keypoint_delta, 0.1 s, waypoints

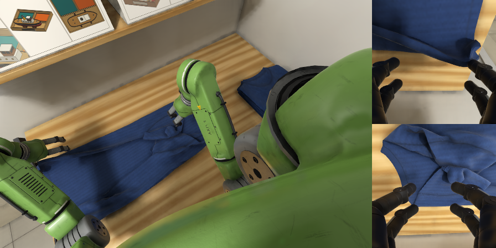R -2 563 332, -11 98 18, -86 0 -51, 49, tips 18 -33 147, 18 33 147, -18 33 146, -18 -33 146. L -501 622 208, -19 93 32, -86 0 -51, 98, tips 18 56 147, 18 -58 147, -18 -58 147, -18 57 147. Base. Camera 1513, 0 89 46, 100 0 0

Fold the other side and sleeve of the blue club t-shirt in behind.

R500500500503499502495499498t500501500i500500500m500500500r500500500 L506501487516501506486501488t500492500i500511500m500511500r500494500 B501500500
